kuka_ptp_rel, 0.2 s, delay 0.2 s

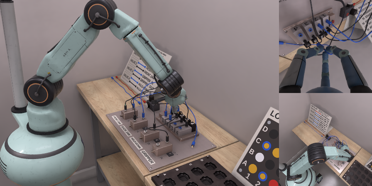R joints 42 32 106 66 51 -128, 501 -224 164, 56 41 -72, 58 42 70, 8, tips 0 -15 146, 9 4 147, -9 5 147. Torso joints 318. Camera -279 -1015 755, 53 73 -44, 81 -59 -2

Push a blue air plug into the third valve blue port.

PTP_REL {A1 -0.06, A2 -0.07, A3 0.37, A4 0.53, A5 -0.36, A6 -0.31}
GRIP(4.6)
